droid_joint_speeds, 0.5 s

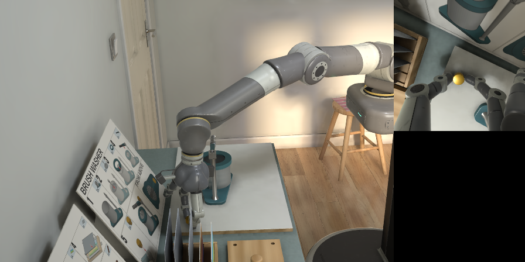R joints -35 72 -14 38 -8 77 77, 744 401 856, 10 3 -99, 32 -95 0, 27, tips 0 -27 176, 30 124 158, 0 23 178, -30 125 156. Torso joints 755. Camera 715 1599 1668, -1 -91 -42, -100 4 -6

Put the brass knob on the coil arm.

[-0.01, -0.05, 0.01, 0.05, -0.01, 0.00, -0.03, 0.96, 0.000, 0.033, -0.012, 0.000, -0.012, 0.011, 0.000, -0.052, -0.023, 0.000, -0.013, 0.012, 0.000]
